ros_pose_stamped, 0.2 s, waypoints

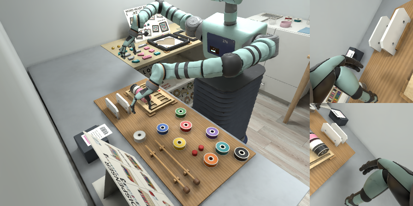R 492 -383 182, 0 0 -100, 100 0 0, 68, tips 13 -1 105, 20 80 105, 6 79 105. L 670 10 93, 13 13 -98, -96 27 -9, 67, tips 13 1 105, 20 -80 105, 5 -79 106. Base. Camera 1026 654 704, -44 -65 -62, -80 59 -6
right_pose: {position: {x: 0.4919, y: -0.3832, z: 0.1819}, orientation: {x: -0.707, y: -0.707, z: 0.000, w: 0.000}}
right_gripper: {position: 0.0678}
right_thumb: {thumb_x: 0.0127, thumb_y: -0.0008, thumb_z: 0.1047}
right_index: {index_x: 0.0205, index_y: 0.0796, index_z: 0.1055}
right_middle: {middle_x: 0.0056, middle_y: 0.0794, middle_z: 0.1054}
left_pose: {position: {x: 0.6702, y: 0.0101, z: 0.0932}, orientation: {x: -0.604, y: 0.791, z: 0.014, w: 0.091}}
left_gripper: {position: 0.0673}
left_thumb: {thumb_x: 0.0128, thumb_y: 0.0006, thumb_z: 0.1046}
left_index: {index_x: 0.0203, index_y: -0.0796, index_z: 0.1055}
left_middle: {middle_x: 0.0054, middle_y: -0.0790, middle_z: 0.1056}
base: {forward: 0.0000, left: 0.0000, turn_left: 0.000}

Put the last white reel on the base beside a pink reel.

right_pose: {position: {x: 0.4918, y: -0.3830, z: 0.1820}, orientation: {x: -0.707, y: -0.707, z: 0.000, w: 0.000}}
right_gripper: {position: 0.0675}
right_index: {index_x: 0.0204, index_y: 0.0798, index_z: 0.1054}
right_middle: {middle_x: 0.0056, middle_y: 0.0799, middle_z: 0.1054}
left_pose: {position: {x: 0.6868, y: 0.0269, z: 0.0907}, orientation: {x: -0.585, y: 0.793, z: 0.067, w: 0.155}}
left_thumb: {thumb_x: 0.0129, thumb_y: 0.0000, thumb_z: 0.1046}
left_index: {index_x: 0.0202, index_y: -0.0792, index_z: 0.1054}
left_middle: {middle_x: 0.0054, middle_y: -0.0786, middle_z: 0.1056}
